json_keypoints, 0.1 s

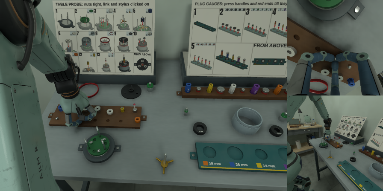R 438 146 893, 0 1 -100, -7 100 1, 6, tips 0 -11 131, 10 5 132, -10 6 132. Base. Camera 27 -127 1467, 69 6 -72, 6 -100 -2
{"arm": {"points": [437.7, 144.9, 1012.9, 438.5, 132.3, 892.8, 436.6, 158.8, 893.0], "thumb": [0.0, -11.0, 131.4], "index": [9.6, 5.3, 131.6], "middle": [-10.4, 5.7, 132.0]}, "base": [0.0, 0.0, 0.000]}

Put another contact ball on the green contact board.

{"arm": {"points": [425.2, 141.2, 1039.9, 425.5, 128.9, 920.1, 424.9, 148.9, 919.7], "thumb": [0.0, -7.8, 130.0], "index": [2.6, 2.3, 127.6], "middle": [-3.4, 1.6, 126.9]}}
